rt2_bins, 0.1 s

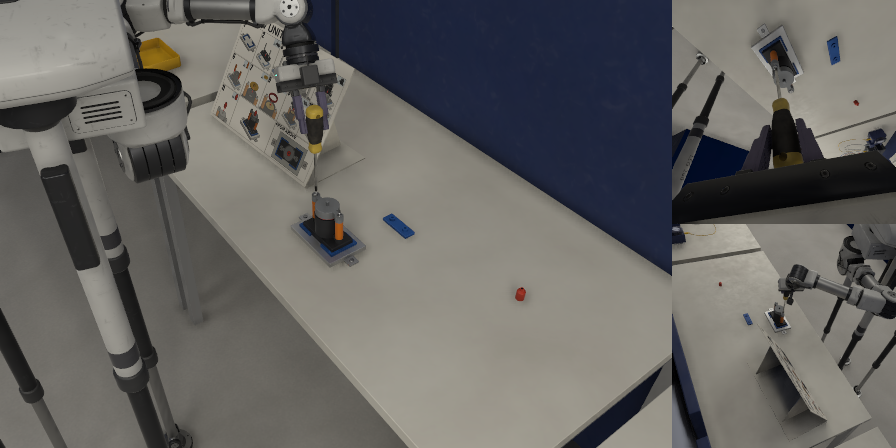R 552 98 266, 0 -52 -85, 100 0 0, 33. Base. Camera 231 -965 988, 24 71 -66, 95 -33 0

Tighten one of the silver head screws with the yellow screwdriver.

0 128 128 127 128 128 128 255 128 128 128
